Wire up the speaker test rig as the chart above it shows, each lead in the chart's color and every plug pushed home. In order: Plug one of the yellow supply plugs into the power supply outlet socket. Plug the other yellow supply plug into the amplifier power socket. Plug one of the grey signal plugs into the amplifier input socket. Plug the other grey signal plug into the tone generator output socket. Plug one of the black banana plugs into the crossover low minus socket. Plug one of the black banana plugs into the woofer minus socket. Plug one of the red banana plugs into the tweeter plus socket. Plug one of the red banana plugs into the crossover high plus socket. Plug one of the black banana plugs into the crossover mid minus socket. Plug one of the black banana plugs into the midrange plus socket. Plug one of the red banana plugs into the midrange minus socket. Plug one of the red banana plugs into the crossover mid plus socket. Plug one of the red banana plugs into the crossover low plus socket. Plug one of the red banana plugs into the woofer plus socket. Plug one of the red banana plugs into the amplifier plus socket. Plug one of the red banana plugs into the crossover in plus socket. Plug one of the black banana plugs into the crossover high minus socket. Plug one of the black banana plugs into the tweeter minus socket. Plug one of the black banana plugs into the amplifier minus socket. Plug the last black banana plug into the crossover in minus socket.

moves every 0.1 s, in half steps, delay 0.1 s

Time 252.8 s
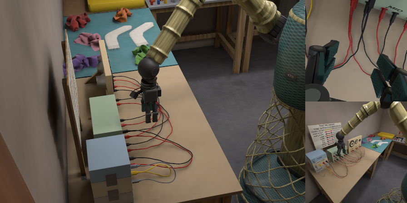C536 R495751570498600500478500597070e567616629

R594476518501502497500e556452518
R567486512
R543492509
R520496504
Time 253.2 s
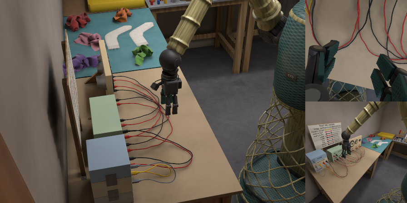C536 R514745574498600500479500598070e580604633

hold
hold
hold
hold
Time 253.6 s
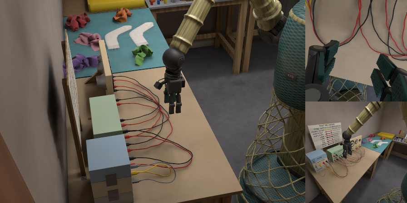C536 R517745574499600500479500598070e581603633

hold
hold
hold
hold
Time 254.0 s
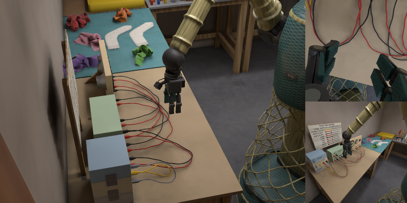C536 R517745574499600500479500598070e581603633

hold
hold
hold
hold
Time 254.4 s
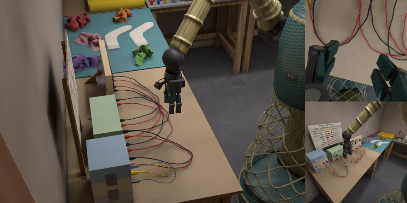C536 R517745574499600500479500598070e581603633

done
